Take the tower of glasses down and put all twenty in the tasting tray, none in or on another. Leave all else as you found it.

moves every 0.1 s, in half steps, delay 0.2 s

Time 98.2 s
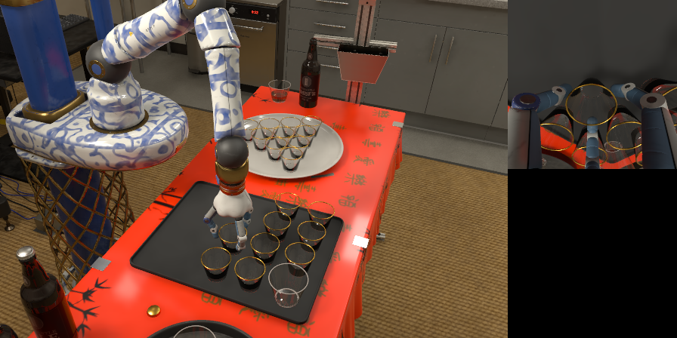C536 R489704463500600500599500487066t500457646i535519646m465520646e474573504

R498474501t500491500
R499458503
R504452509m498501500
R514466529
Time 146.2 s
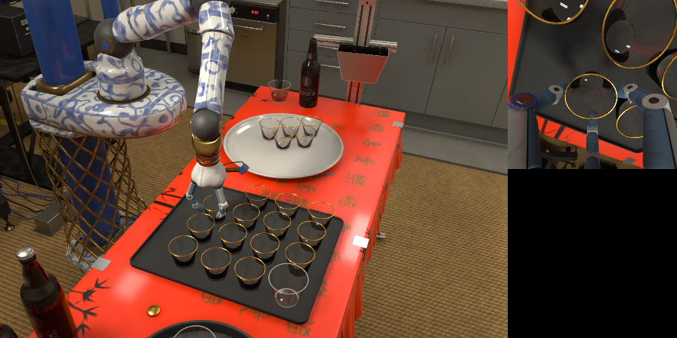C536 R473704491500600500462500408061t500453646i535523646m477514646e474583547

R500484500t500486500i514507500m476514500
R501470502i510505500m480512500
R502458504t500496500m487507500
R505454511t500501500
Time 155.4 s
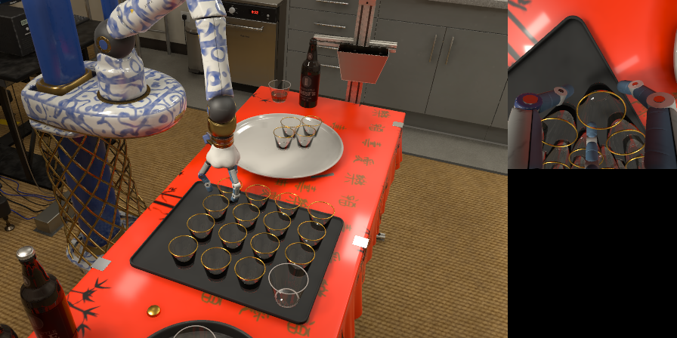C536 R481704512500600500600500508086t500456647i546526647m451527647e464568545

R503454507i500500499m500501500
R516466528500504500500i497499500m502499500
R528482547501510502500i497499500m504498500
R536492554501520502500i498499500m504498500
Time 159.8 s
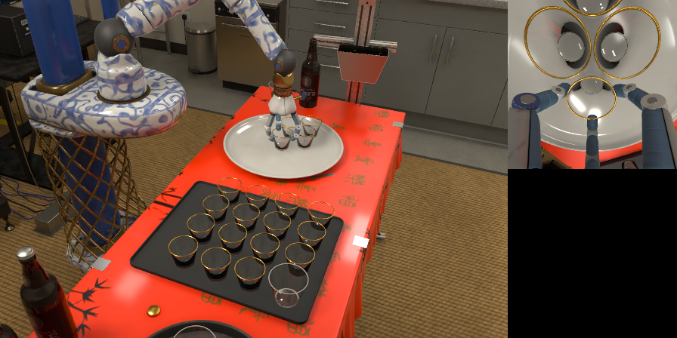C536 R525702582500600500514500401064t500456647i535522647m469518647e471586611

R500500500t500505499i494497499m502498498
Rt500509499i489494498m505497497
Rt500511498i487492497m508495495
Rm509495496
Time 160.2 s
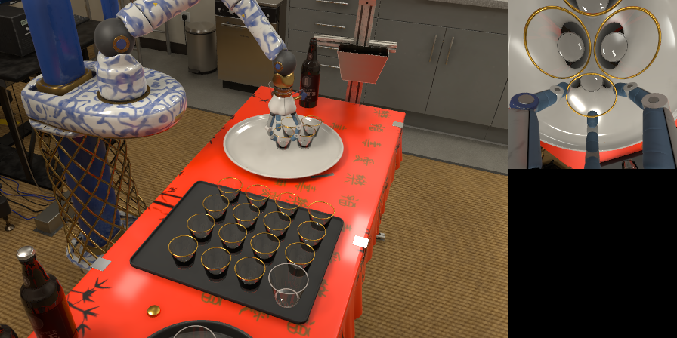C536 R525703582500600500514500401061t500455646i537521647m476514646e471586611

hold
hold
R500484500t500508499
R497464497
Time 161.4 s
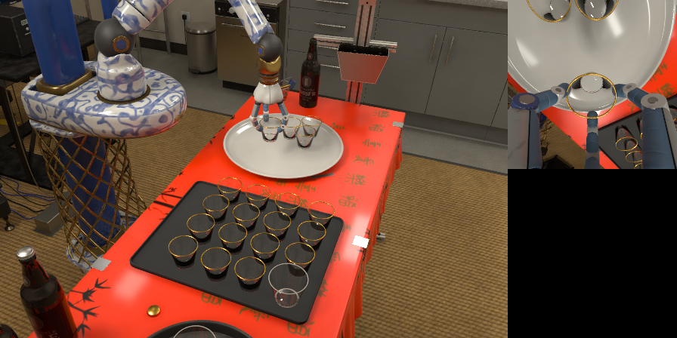C536 R511684563501600500508500400058t500456646i535521646m477513645e464569604

R432502409498512501500
R434500409499514503500
R434500409499514503500e509496444
R434500410500512500500e508498442
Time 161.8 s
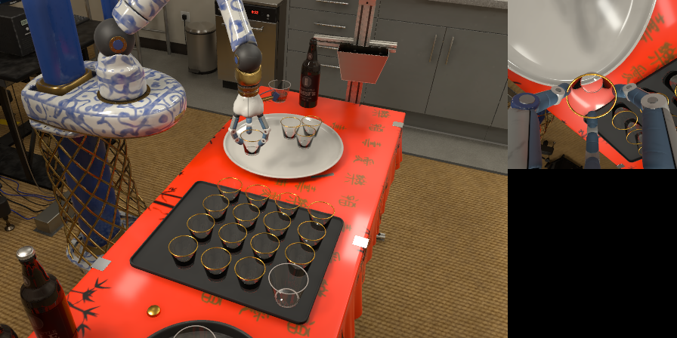C536 R498684545501600500500500400058t500456646i535521646m477513646e464564592

R434500409500512500500
R434502409498514501500
R434502409498514501500i490492497m508496497
R434500410498512501500
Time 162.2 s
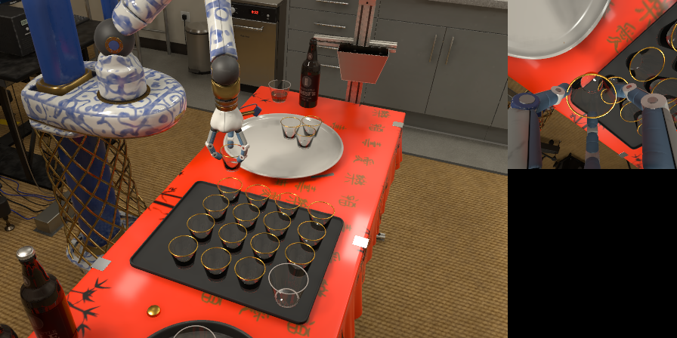C536 R484684525501600501490501401058t500456646i535521646m477513646e465563578

R436500410499512503500e504514431
R436500410501514502500e503518429
R434500409500514500500e500520426
R432500409497512499500
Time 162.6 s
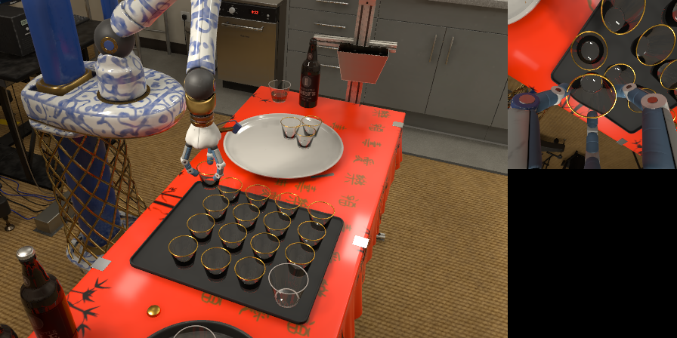C536 R468684502500600500479500402058t500456646i535521646m477513646e466564562

R434502410498512501500
R436502410498512501500
R434510409498512501500
R435520412498510501500e482542421
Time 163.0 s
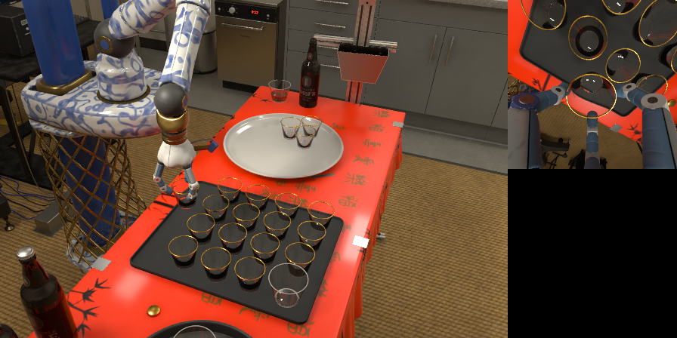C536 R453685482500600500469500405058t500456646i535521646m477513646e465569545

R442538418498508501500e482554421
R450556428e478558422
R465564452499502498500e483554440
R481564475
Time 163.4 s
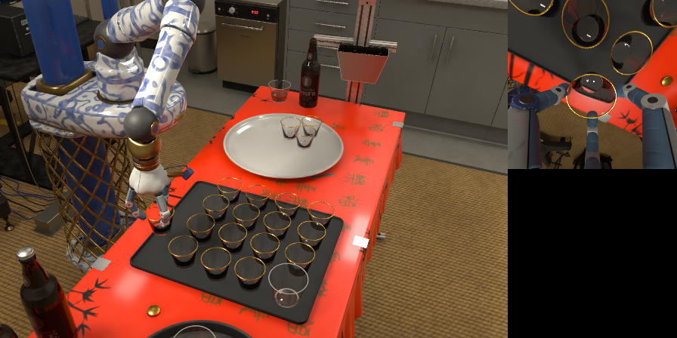C536 R440691464499600501462500407058t500456646i535521646m477513646e460578528

R497548493
R502530499
R501514502
R501504502498500501500i491492498m507497498
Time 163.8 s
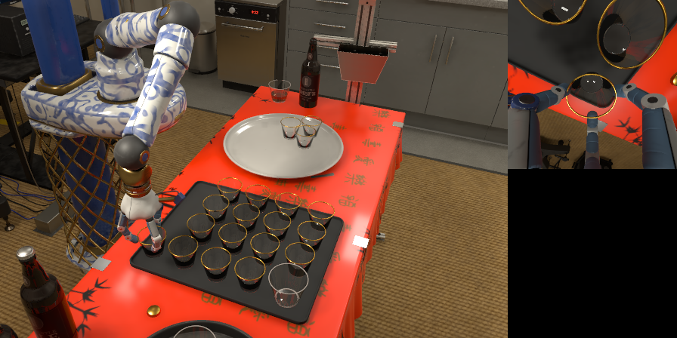C536 R436703458500600501462501408058t500456646i535521646m477513646e458588517

hold
hold
Rt500507499i493494499m505497499
R500502500t500502500i498498500m502499500
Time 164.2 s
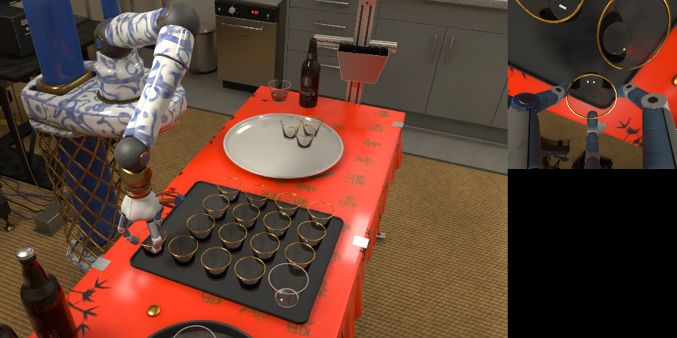C536 R436704458500600500462500408058t500456646i535520646m477513646e458589517

Rt500499500i501500500m499500500
Rt500499500i501500500m499501500
Rt500498500i501501500m498501500
Rt500498500i502501500m498501500
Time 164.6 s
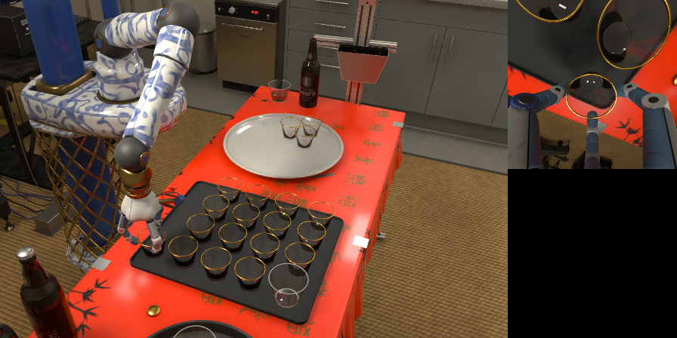C536 R436704458500600500462500408060t500455646i536521646m476514646e458589517

Rt500495500i505503500m493504500
R501496502t500490500i509505500m484509500
R501486502t500486500i513507500m477513500
R500472500t500490500i509505500
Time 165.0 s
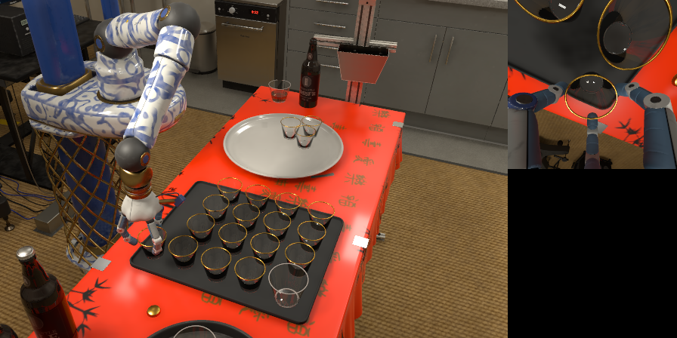C536 R436704458500600500462500408069t500451646i540523646m472517646e458589517

R501458502t500497500m489506500
R505454507t500502500
R523466523m498501500
R539482542500498500500e524478542
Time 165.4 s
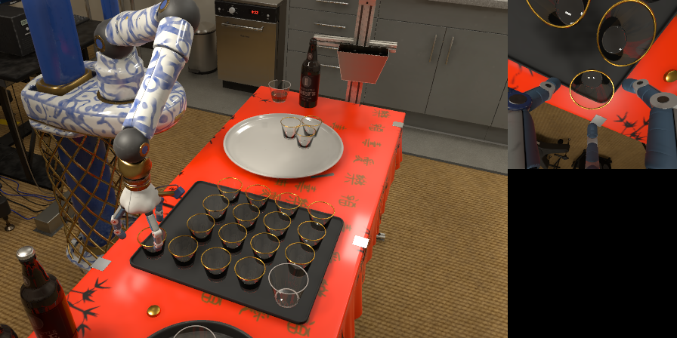C536 R437697459500600500462500408100t500440647i550529646m451528647e458585519

R555494564500490500500e532478556
R567498576502484499500
R570498579503478501500
R570498579501470502500
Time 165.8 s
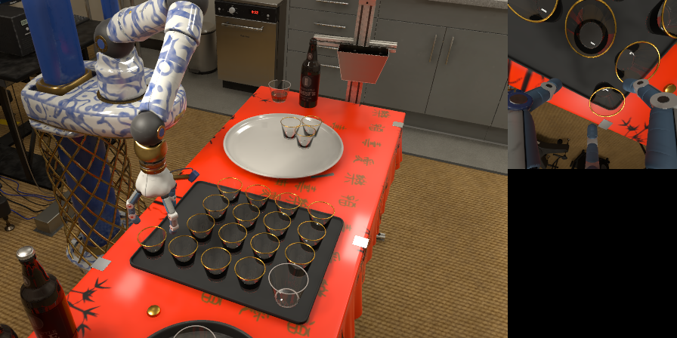C536 R446693470500600499466499406099t500442647i550529646m450529646e462579528

R570498579500466500500
R570498579502466499500e516480565
R573498580502466499500e517486567
R573500580502466499500
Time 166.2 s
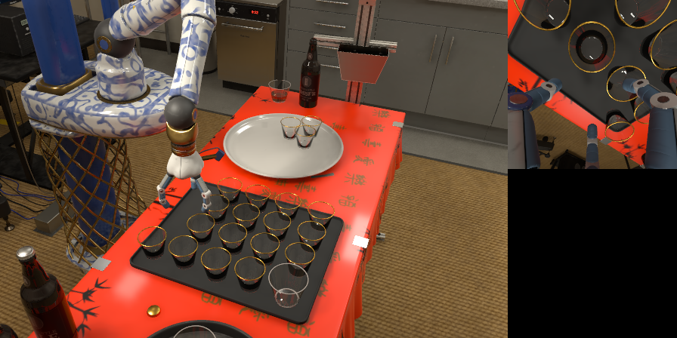C536 R461693487500600499488499401099t500442647i550529646m450529646e466573543

R570500579500466500500
R570498579500464500500
R571498581502466499500
R570498579503466501500
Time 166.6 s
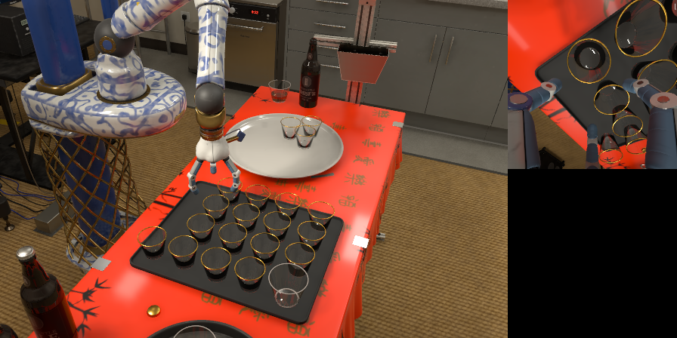C536 R477693505500600499515499401099t500442647i550529646m450529646e469569557

R572498578500466500500e507504562
R572498578500466500500
R570498579500466500500
R570498579502466499500
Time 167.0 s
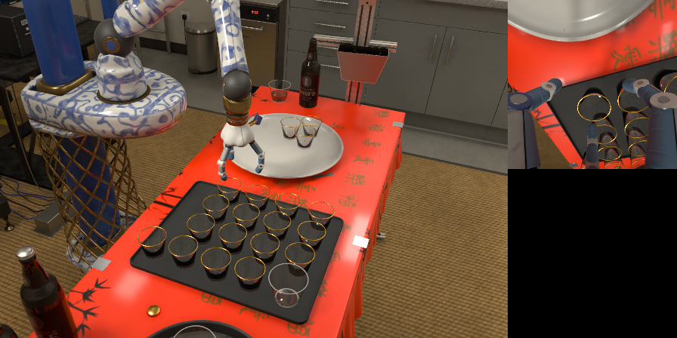C536 R493692523500600499540499408099t500442647i550529646m450529646e470568570

R570498579502466499500
R570498579500464500500
R570498579500464500500e505518548
R570498579502466499500e506522545
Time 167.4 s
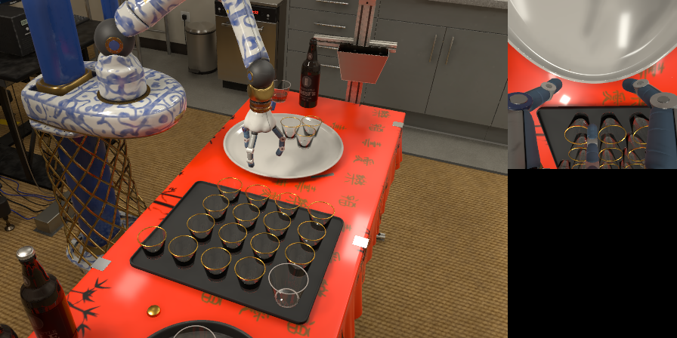C536 R508692540500600500563500422099t500442647i550529646m450529646e471570582

R570500579502466499500
R571500581501466497500
R570498579499468498500
R570498579500470500500
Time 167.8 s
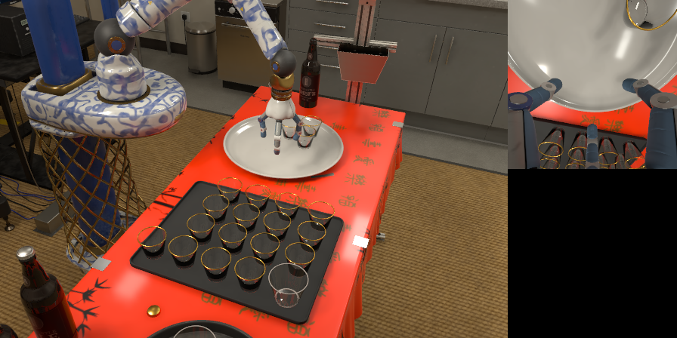C536 R523692558499600500581500441099t500442647i550529646m450529646e472575591

R569500577502476499500
R566502574501484497500
R554504562501490497500
R541506546e511536515
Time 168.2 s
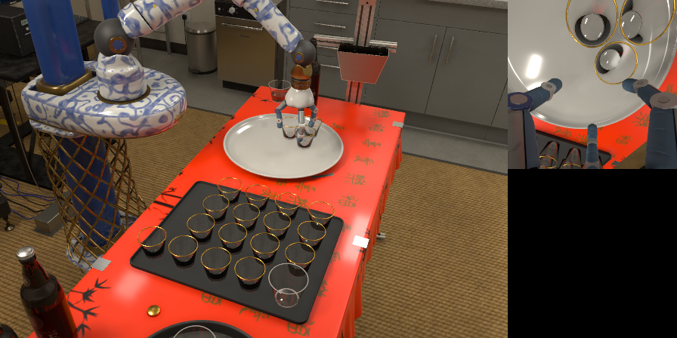C536 R538692575499600500591501459099t500442647i550529646m450529646e475582597

R522512521
R508516508
R503510501
hold
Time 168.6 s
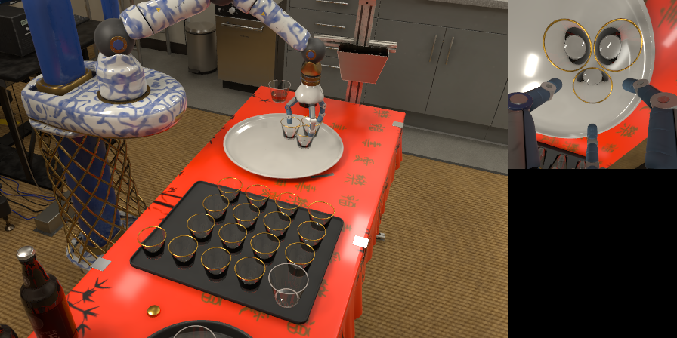C536 R546694584500600500592500462099t500442647i550529646m450529646e477590600

hold
hold
hold
R499514498t500506500i495497500m505497500
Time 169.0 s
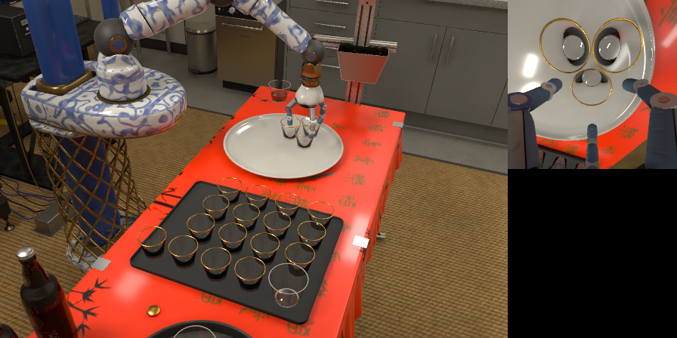C536 R546695584500600500592500462099t500442647i550529646m450529646e478591600

R498530496t500511500i490494500m510494500
R498534496t500511500i489494500m511494500
R499530498t500507500i489494500m511494500
R500520500t500507500i490494500m510494500
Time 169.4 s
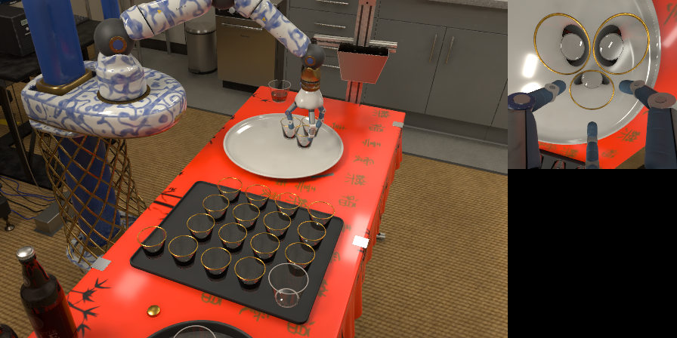C536 R546699583500600500592500462084t500450647i543525646m457525646e478593600

R500508500t500511500i490494500m510494500
R500502500t500499500i501500500m510494500
Rm510494500
Rm510494500
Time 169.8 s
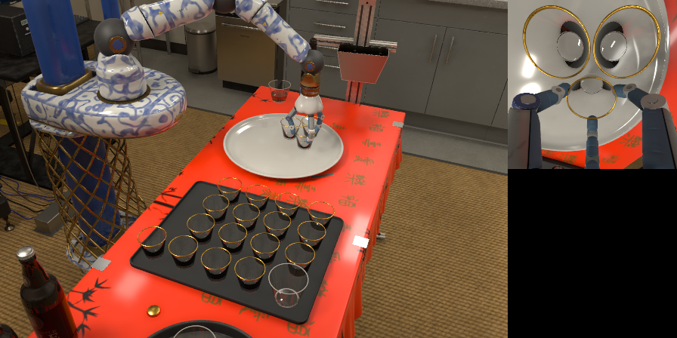C536 R546702583500600500592500462064t500457647i535522647m469518647e479595599

Rt500504499i497497499m501499499
Rt500508499i491495499m503499498
Rt500512498i487493497m506496496
Ri488492497m509495496
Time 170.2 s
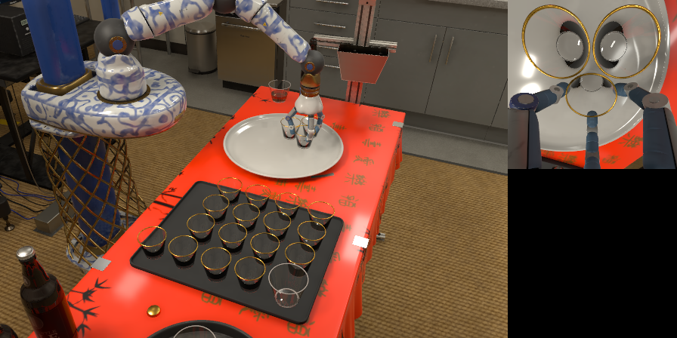C536 R546703583500600500592500462061t500455646i537521646m476514647e479596599

hold
hold
R500484500i490492498m508496497
R497466497
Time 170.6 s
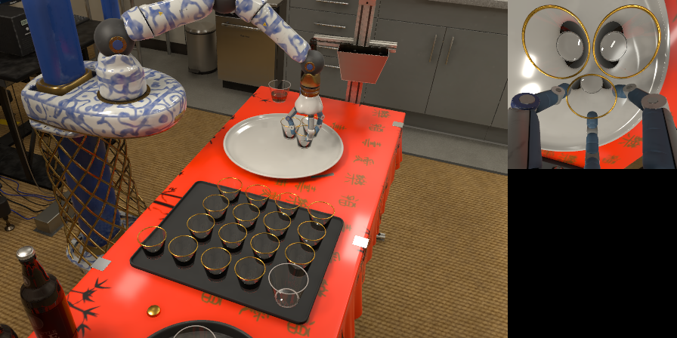C536 R546703583500600500592500462058t500457646i535521646m476513645e479596599

R482446482
R466436464500502500500
R447442446500510500500
R433458433499518503500e472438490
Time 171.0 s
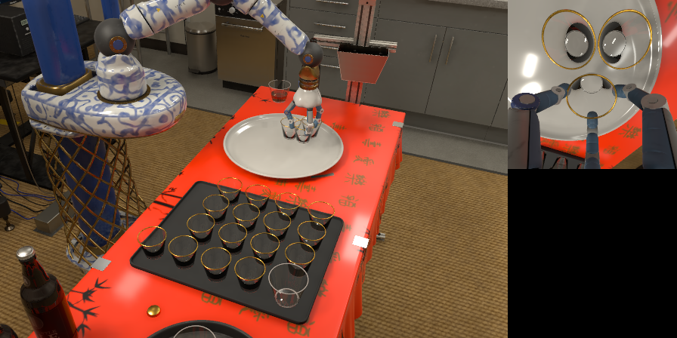C536 R543694581501600500592499462058t500457646i535521646m476514645e477590599

R429474428499526503500e478452488
R428484426501534502500e480460482
R431492427501536502500
R431496429499536503500
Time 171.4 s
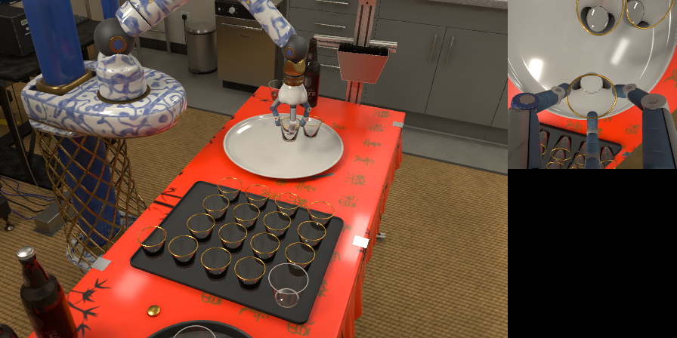C536 R529686566501600500585499448058t500457646i535521646m477514645e471576597

R432496431499536503500
R432494431498536501500
R430496432500536500500
R430496432501538502500
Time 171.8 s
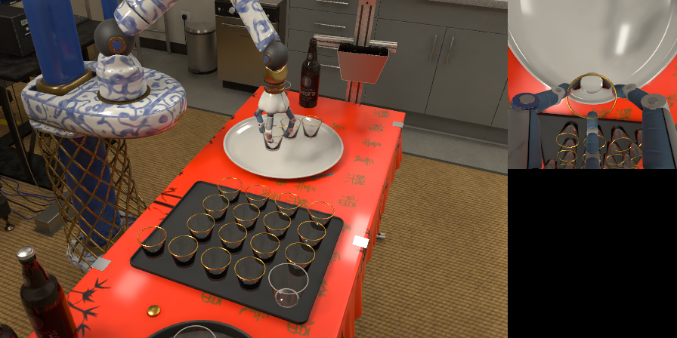C536 R515685551500600500568500427058t500457646i535521646m477514645e468569591

R432496431501538502500m507497498e497488471
R433496433499536503500e499492472
R432496431498536501500e497492467
R432496431500536500500
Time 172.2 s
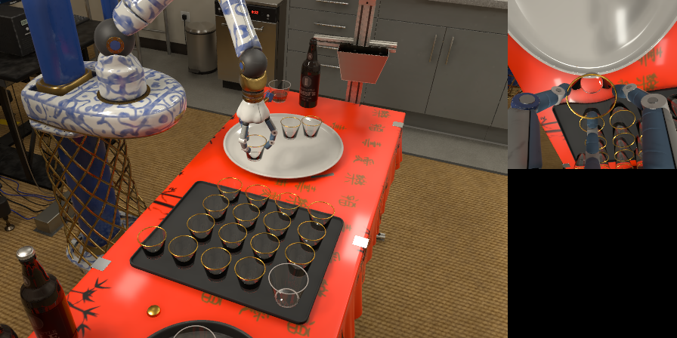C536 R500684536500600500545500411058t500457646i535521646m476514645e466564584

R433496433500534500500
R432496431499536503500
R432496431499536503500
R433496433500536500500e501504456
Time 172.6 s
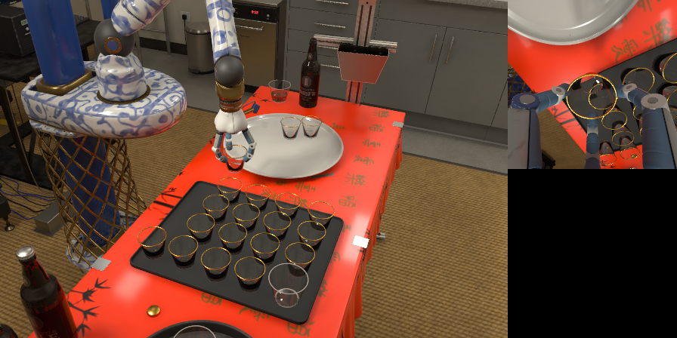C536 R485683521501600500519500402058t500457646i535521646m476514645e465562575

R432496431500536500500
R432496431498536501500i489493497
R435498432498536501500
R433502433500534500500
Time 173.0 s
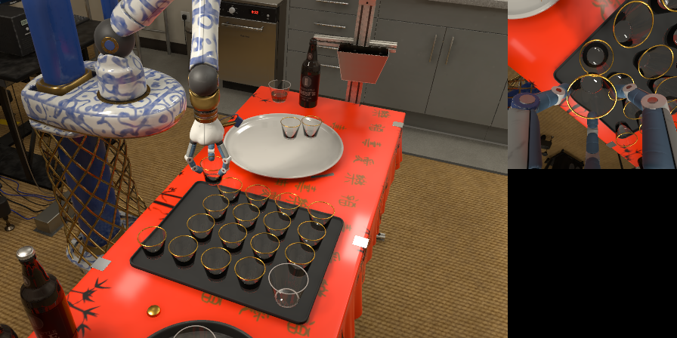C536 R470682505500600500491500400058t500457646i535521646m476514645e465562564

R431512429500534500500
R429526430501532502500e505536429
R437548437498522501500e506548426
R450568447498514501500
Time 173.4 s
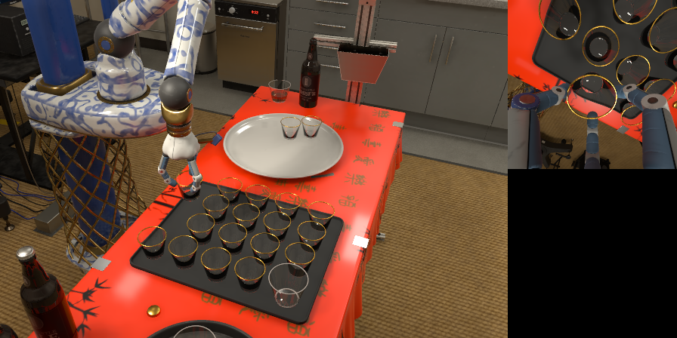C536 R455684490501600500465501406058t500457646i534522646m476514646e464565551

R468572466
R485566485
R495546498
R500528500
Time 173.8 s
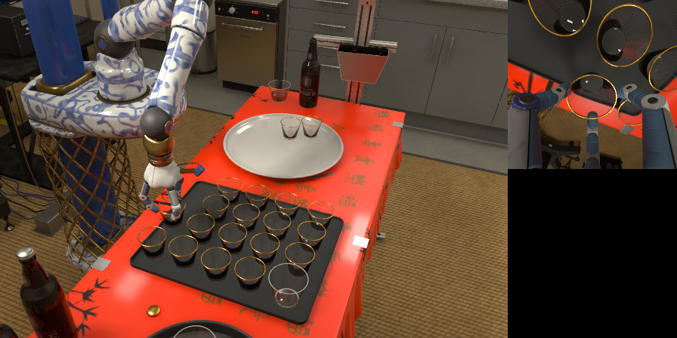C536 R446699480500600501457501410058t500457646i534522646m476514646e465577535

R500512500
R500504500
hold
hold
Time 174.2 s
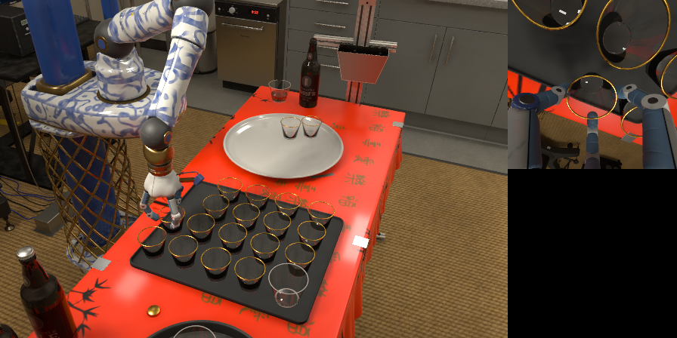C536 R445704480500600500457500410058t500457646i534522646m476514646e465581531

R500502500t500504499i495496499m504499499
R500500500t500500499i500500501m501500500
Rt500499500i501500500m499500500
Rt500499500i501501500m498501500
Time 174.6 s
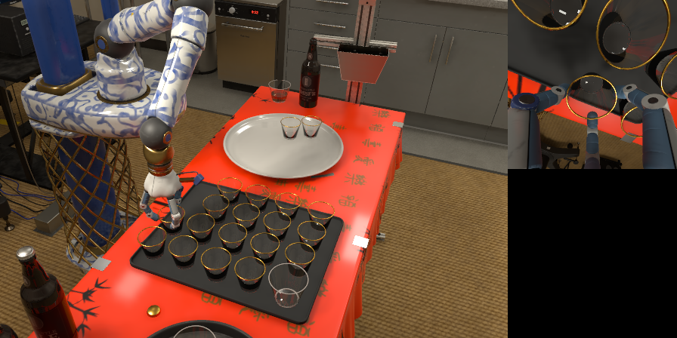C536 R445704480500600500457500410058t500457646i534522646m476514646e465581531

Rt500498501i501501500m498501500
Rt500498500i502501500m497502500
Rt500492500i508503500m489507500
R500498500t500487500i513505500m480512501
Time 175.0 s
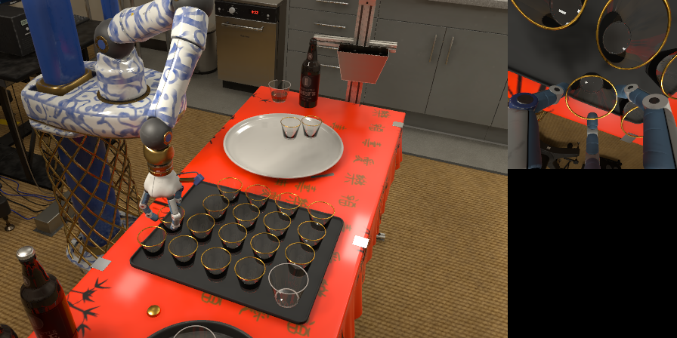C536 R445704480500600500457500410063t500454646i536523646m474515646e465581531

R500486500t500487500i513506500m479512500
R501470502t500494500i508503500m486508500
R502458504t500499500
R508454510t500502500m497501500
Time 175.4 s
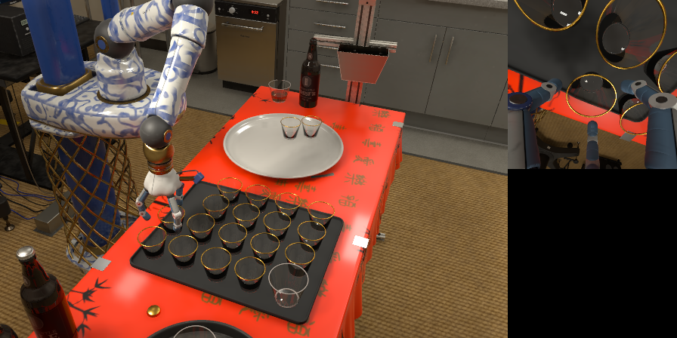C536 R445702480500600500457500410096t500441646i548528646m454527647e465580532

R523468529e509476542
R539484553500502500500e517482556
R554494573e520480568
R561498585e518480575
